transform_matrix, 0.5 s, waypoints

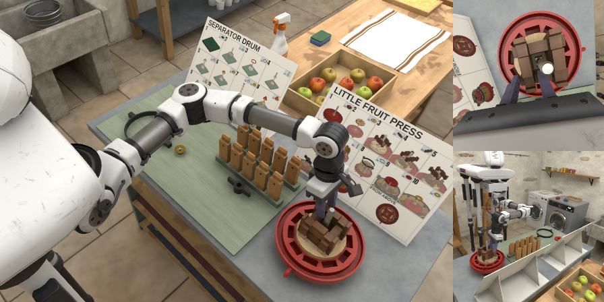R 698 -338 146, -1 -23 -97, -100 3 0, 37. Base. Camera 157 -489 931, 48 45 -75, 70 -71 2
matrix: -0.028 -1.000 -0.009 0.698 -0.974 0.029 -0.225 -0.338 0.226 0.002 -0.974 0.146; gripper: 0.037
base: 0.000 0.000 0.000

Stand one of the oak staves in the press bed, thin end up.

matrix: -0.147 -0.989 -0.033 0.698 -0.967 0.151 -0.207 -0.323 0.210 0.001 -0.978 0.183
